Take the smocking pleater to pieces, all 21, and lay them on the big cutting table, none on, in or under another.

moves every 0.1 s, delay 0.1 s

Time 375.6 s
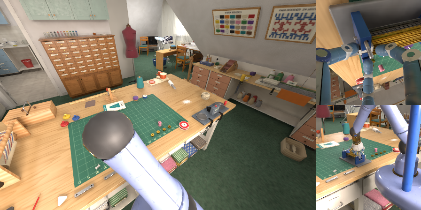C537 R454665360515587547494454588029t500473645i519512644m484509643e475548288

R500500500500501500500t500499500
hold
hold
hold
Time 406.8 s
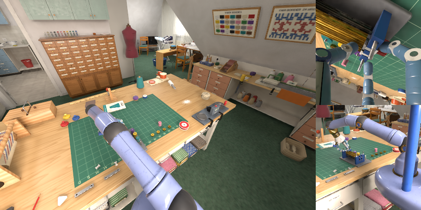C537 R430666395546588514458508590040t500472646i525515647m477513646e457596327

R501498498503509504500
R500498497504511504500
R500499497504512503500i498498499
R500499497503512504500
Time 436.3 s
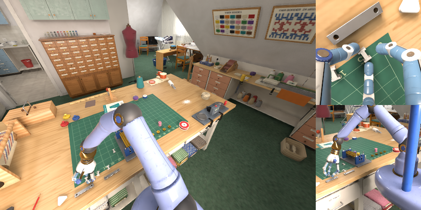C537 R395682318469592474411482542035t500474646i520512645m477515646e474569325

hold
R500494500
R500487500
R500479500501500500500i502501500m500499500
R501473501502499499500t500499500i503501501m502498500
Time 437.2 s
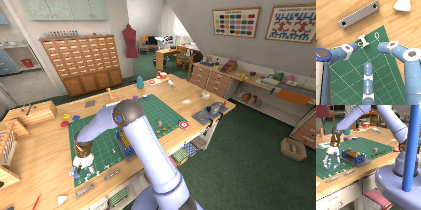C537 R399669323479596481406485531038t500473647i523513646m476514647e477561317

R511494517510489490500
R511493518510489490500
R511494519509489490500
R511494518509488489500
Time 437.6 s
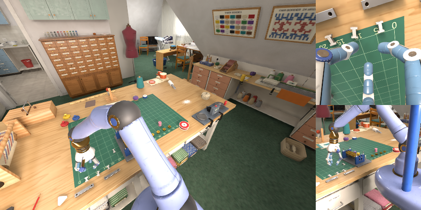C537 R404666331494600493401495513038t500473647i523514646m476514647e475560314

R510494517508488489500
R510495516508488489500
R511495517508489488500
R510494517507489488500
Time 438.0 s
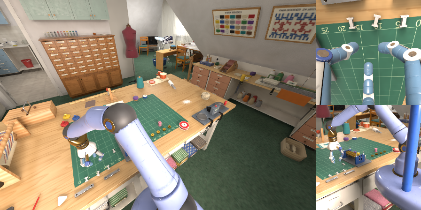C537 R409664338510599504401511496038t500473647i523514646m476514647e471561312

R510494517506488488500
R510494517506488487500
R510494517506489487500
R509495517505489487500
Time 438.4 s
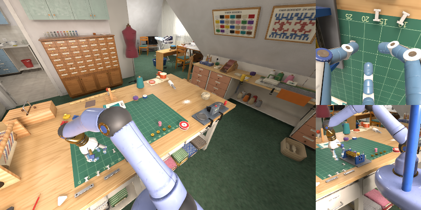C537 R414661345526595516406529481038t500473647i523514646m476514647e467564312

R510495517505489487500
R510495517505490487500
R510495517504490486500
R510495517503490486500
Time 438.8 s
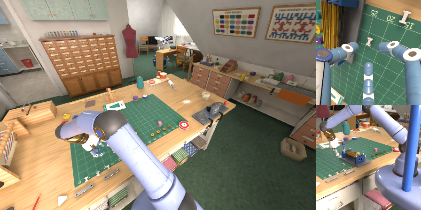C537 R419659353541587526418548469038t500473647i523514646m476514647e463568312

R511495517503490485500
R512496517503491485500
R516501520503491486500
R520507523502492487500
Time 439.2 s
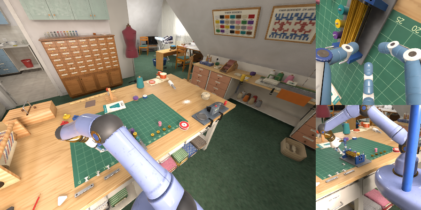C537 R424658360553578535432563462038t500473647i523514646m476514647e460571312

R522514521501495491500
R521520517501498496500
R518520512
R514516509
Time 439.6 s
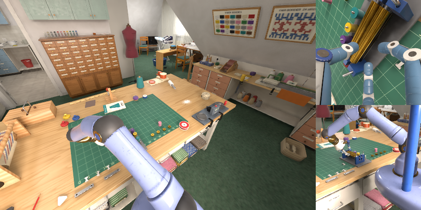C537 R434665369559571539442570459038t500473647i523514646m476514647e460575316

R508511506
R504506503
R502503501
hold
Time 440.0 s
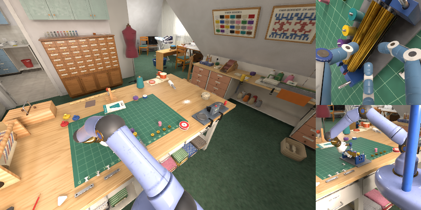C537 R437669371558571539442570459038t500473647i523514646m476514647e460576317

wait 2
R501501501
R503504502
R505507503
R506507504
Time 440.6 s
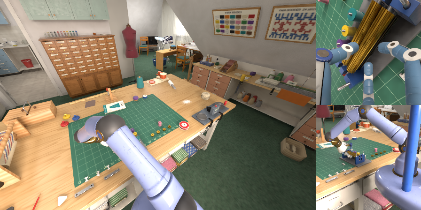C537 R437669371558571539442570459038t500473647i523514646m476514647e460576317

R505506503
R503504502
hold
R501500501
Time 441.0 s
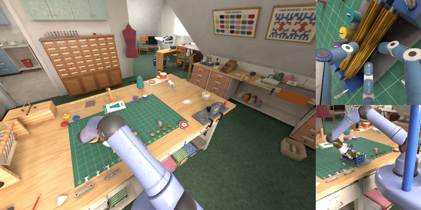C537 R439672372558571539442570459038t500473647i523514646m476514647e461577318

hold
Ri501500501
Rt500504500i499499501m502498500
Rt500509500i494496501m507496500
Rt500511500i490494500m510494500
Rt500504498i495496498m504497498
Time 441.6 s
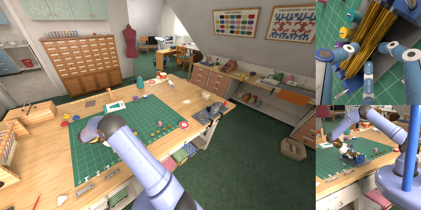C537 R439672373558571540442571459030t500476648i520512647m481511647e461577318

Rt500509494i491494494m508495494
Rt500515491i486491490m514491490
Rt500516492i486491491m514491491
Rt500516493i488491493m512491493
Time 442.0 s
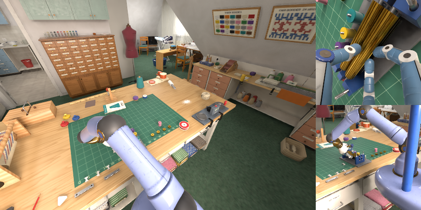C537 R439672373559571540442571459017t500478646i510510642m490510642e461577318

R500502500i492491495m508491495
hold
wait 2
R501500500
hold
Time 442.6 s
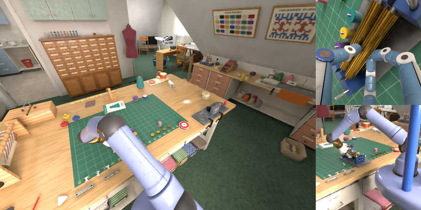C537 R439672373558571540442571459014t500478646i507510641m493510641e461577318

R501499500
R501497499
R500496500
R500495500e503499503
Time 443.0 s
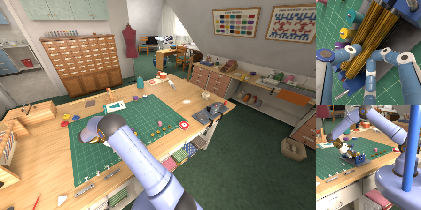C537 R440672372558571539442570459015t500479645i507510642m493510642e461576318

hold
hold
hold
R500497500
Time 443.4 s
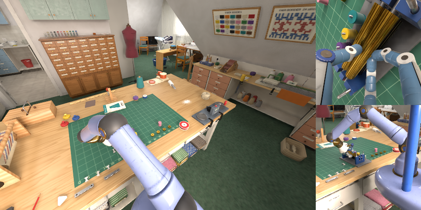C537 R440671373558571539442570459015t500479645i507511642m493511642e462576319

R500495500
R500494500
R499493499
R499493499
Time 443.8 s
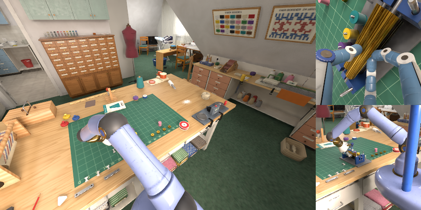C537 R440669373558571539442570459015t500480645i507511642m493511642e462575318

R500494499
R500495499
R501495500
R500495500
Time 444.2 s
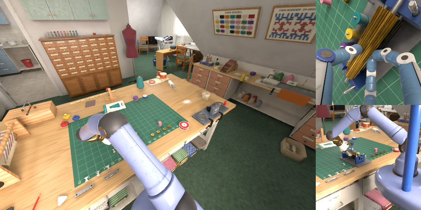C537 R439667372558571539442570459015t500480645i507511642m493511642e463574318

R500495500
hold
hold
hold
R500496499
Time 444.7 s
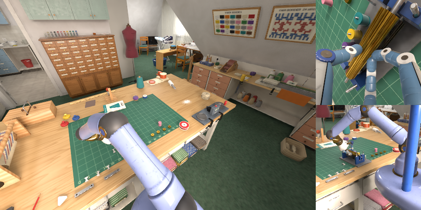C537 R439666373558571539442570459015t500480645i507511642m493511642e463573318

R500493499
R500488500
R499485500
R497483499
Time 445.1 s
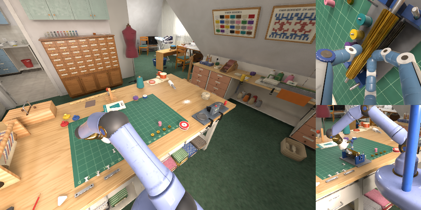C537 R439662372558571539442570459015t500480645i507511642m493511642e464571317

R493483498499500501500
R484489496498501503500
R476496495497501504500
R473501494497501505500
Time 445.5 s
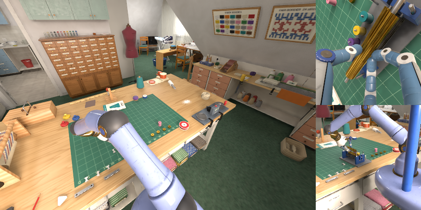C537 R433658371556574537439567457015t500480645i507511642m493511642e463572316

R474502494497501506500
R476504495497501505500
R476507495496501505500
R476511496497501505500
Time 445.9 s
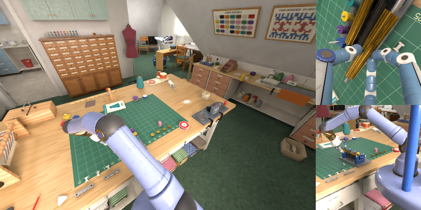C537 R422660369551580532433560455015t500480645i507511642m493511642e459578317

R478513496497501505500
R480515496497501505500
R481517495498501504500
R481519495498501504500
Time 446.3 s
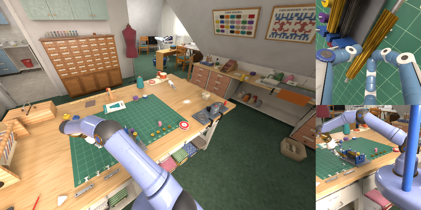C537 R412667367546585527429553454014t500480645i507511642m493511642e455586318

R481520495498501504500
R485520497498501503500
R488521497498501503500
R492519498
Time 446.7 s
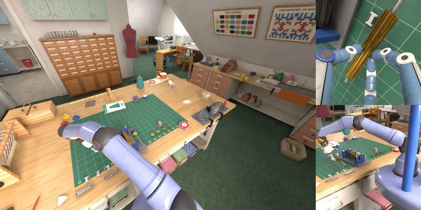C537 R406676365542587524426548454014t500480645i507511642m493511642e451595319

R496517499t500516493i493489494m507489494
R499514500
R500511500
R500506500
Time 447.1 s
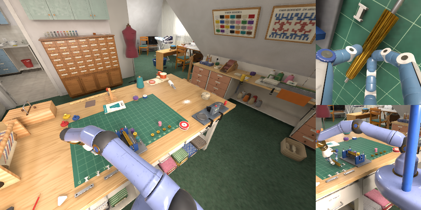C537 R404683365542588523425548454014t500480645i507511642m493511642e449600319

R500502500
hold
hold
R501499500499500502500
R501499500498500505500
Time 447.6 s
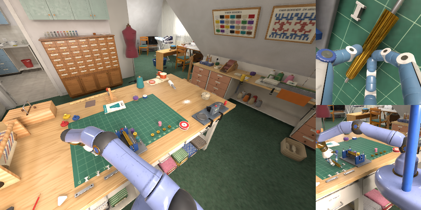C537 R404684365542588524425548454014t500480645i507511642m493511642e449601319

R501498501496500507500
R502498501495500508500
R502498501494500510500
R503498501493500511500
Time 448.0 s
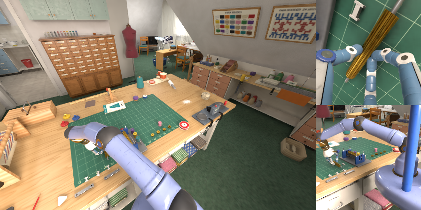C537 R405684365532593518421537451014t500480645i506511642m493511642e455593323

R502499501493500510500
R502499501494500508500
R501499501496500506500
R501499500498500504500
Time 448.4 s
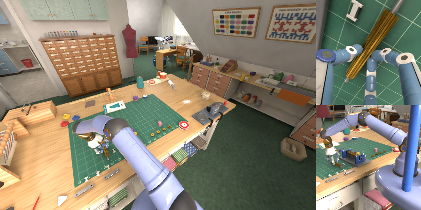C537 R405683365520597510417522449014t500480646i506511642m493511642e461588327

R500499500499500502500
hold
hold
R500501500t500513495i494493496m506493496
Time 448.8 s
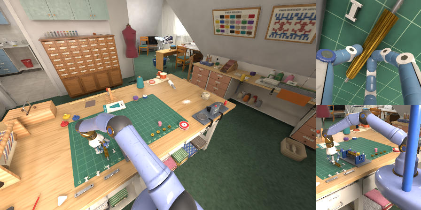C537 R405683365516598508416518448014t500480645i506511642m494511642e463587328

Rt500504498i503498500m497498500
Rt500494501i514504504m486504504
Rt500490501i518507505m482507505
Rt500489501i519507504m481507504
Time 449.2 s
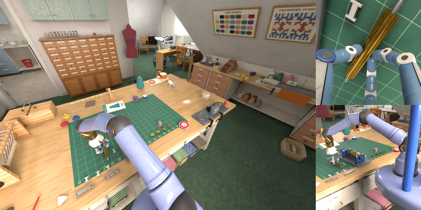C537 R405683365516598509416518448022t500478646i512512644m488512644e463587328

Ri512502502m488502502
Rt500498500i505499500m495499500
Rm499498500
Ri499499500
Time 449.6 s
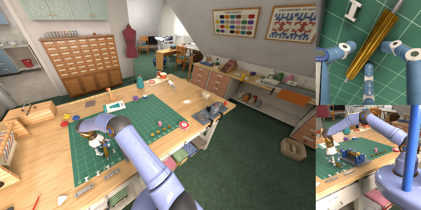C537 R405683365516598508416518448045t500470647i526515647m474515646e463587328

Rt500501500
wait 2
R500493500
R501486500
R501478500
